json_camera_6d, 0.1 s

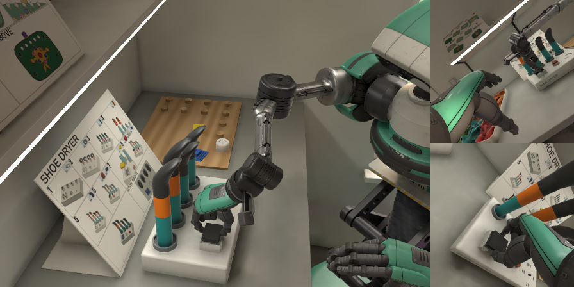R -6 195 1007, 3 73 68, -98 -10 16, 22, tips 16 22 124, 15 72 125, 6 45 62, -10 43 56, -22 41 51. L 248 229 766, -59 56 58, 75 65 14, 96, tips 15 12 123, 21 -106 124, 4 -106 125, -13 -107 122, -28 -104 102. Base. Camera 806, 1 -84 -54
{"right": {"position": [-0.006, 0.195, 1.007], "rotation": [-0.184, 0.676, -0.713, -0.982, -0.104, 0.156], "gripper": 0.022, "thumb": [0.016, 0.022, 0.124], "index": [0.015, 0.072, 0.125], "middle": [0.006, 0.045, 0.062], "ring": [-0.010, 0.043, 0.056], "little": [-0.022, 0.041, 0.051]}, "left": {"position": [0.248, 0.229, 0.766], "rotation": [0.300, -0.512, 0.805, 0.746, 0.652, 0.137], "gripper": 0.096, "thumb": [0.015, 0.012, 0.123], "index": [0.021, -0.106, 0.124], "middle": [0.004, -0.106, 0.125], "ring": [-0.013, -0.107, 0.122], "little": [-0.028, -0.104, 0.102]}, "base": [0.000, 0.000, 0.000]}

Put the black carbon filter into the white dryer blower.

{"right": {"position": [-0.006, 0.199, 1.009], "rotation": [-0.192, 0.676, -0.711, -0.981, -0.108, 0.162], "gripper": 0.007, "thumb": [0.017, 0.033, 0.122], "index": [0.016, 0.060, 0.123], "middle": [0.006, 0.045, 0.062], "ring": [-0.011, 0.042, 0.056], "little": [-0.021, 0.041, 0.051]}, "left": {"position": [0.248, 0.229, 0.766], "rotation": [0.300, -0.512, 0.805, 0.746, 0.652, 0.137], "gripper": 0.096, "thumb": [0.015, 0.012, 0.123], "index": [0.021, -0.106, 0.124], "middle": [0.004, -0.106, 0.125], "ring": [-0.013, -0.107, 0.122], "little": [-0.028, -0.104, 0.102]}, "base": [0.000, 0.000, 0.000]}
